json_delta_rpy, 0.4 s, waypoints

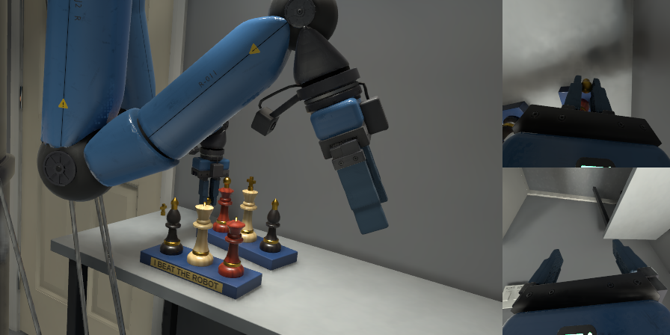R 375 -358 328, 41 -20 -89, 49 87 3, 94. L 368 520 83, 0 0 -100, 96 29 0, 20. Base. Camera 86 -852 467, 27 94 -19, 96 -26 10

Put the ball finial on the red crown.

{"right": {"position": {"x": 0.1, "y": -0.1, "z": -0.1}}, "left": {"position": {"x": -0.1, "y": -44.0, "z": 96.7}, "rotation": {"roll": 2.5, "pitch": -4.7, "yaw": 13.4}, "grip": 0.00}, "base": {"forward": -0.1, "left": 0.0, "turn_left": 0.0}}
